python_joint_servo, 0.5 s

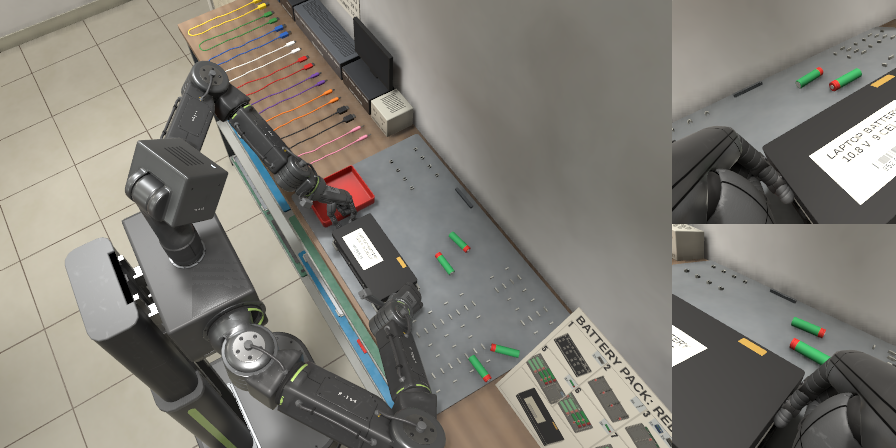R joints 84 61 -117 128 28 -34 95, 426 -121 63, -8 42 -91, 98 20 0, 11, tips 13 22 105, 13 54 105, 6 37 62, -9 33 56, -18 33 50. L joints 91 60 -125 129 22 -34 104, 423 124 62, -7 -41 -91, -98 18 0, 11, tips 13 -22 105, 13 -54 104, 6 -37 62, -8 -34 55, -18 -33 50. Torso joints 711. Base. Camera 103 -617 1370, 19 49 -85, 88 -47 -7
right.servo_j([1.473, 1.071, -2.039, 2.229, 0.485, -0.599, 1.666])
right.gripper.move(0.011)
right.move_thumb(0.013, 0.022, 0.105)
right.move_index(0.013, 0.054, 0.105)
right.move_middle(0.006, 0.037, 0.062)
right.move_ring(-0.009, 0.033, 0.056)
right.move_little(-0.018, 0.033, 0.050)
left.servo_j([1.587, 1.044, -2.185, 2.248, 0.385, -0.595, 1.817])
left.gripper.move(0.011)
left.move_thumb(0.013, -0.022, 0.105)
left.move_index(0.013, -0.054, 0.104)
left.move_middle(0.006, -0.037, 0.062)
left.move_ring(-0.008, -0.034, 0.055)
left.move_little(-0.018, -0.033, 0.050)
torso.move(0.711)
base.move(0.000, 0.000, 0.000)

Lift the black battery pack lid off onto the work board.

right.servo_j([1.500, 1.062, -2.052, 2.233, 0.511, -0.583, 1.658])
right.gripper.move(0.013)
right.move_index(0.013, 0.060, 0.106)
right.move_middle(0.005, 0.036, 0.061)
right.move_little(-0.018, 0.033, 0.049)
left.servo_j([1.594, 1.041, -2.175, 2.257, 0.404, -0.591, 1.806])
left.gripper.move(0.013)
left.move_thumb(0.012, -0.022, 0.105)
left.move_index(0.012, -0.061, 0.106)
